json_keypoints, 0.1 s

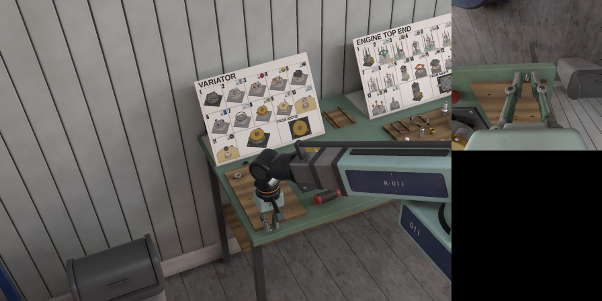R 355 -423 19, 0 0 -100, 100 -1 0, 17. Base. Camera 714 546 1120, -20 -76 -62, -94 33 -11
{"arm": {"points": [355.7, -423.6, 138.5, 337.0, -422.9, 18.6, 373.6, -423.3, 18.5]}, "base": [0.0, 0.0, 0.000]}

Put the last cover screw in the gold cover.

{"arm": {"points": [355.7, -423.4, 132.9, 337.1, -422.7, 12.9, 373.6, -423.1, 12.8]}, "base": [-0.1, 0.0, 0.000]}
